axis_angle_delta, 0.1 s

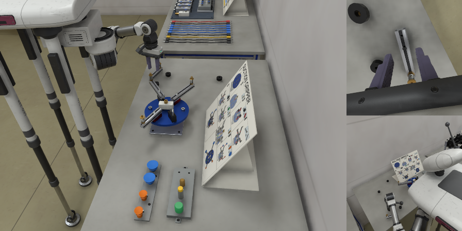R 432 205 57, 0 0 -100, -89 46 0, 39. Base. Camera 607 -1133 820, -5 77 -63, 100 2 -5

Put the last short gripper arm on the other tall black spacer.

position: 0.1 0.2 -1.7; rotation: 0.75 0.50 0.42 0.1
base: 0.0 0.0 0.0
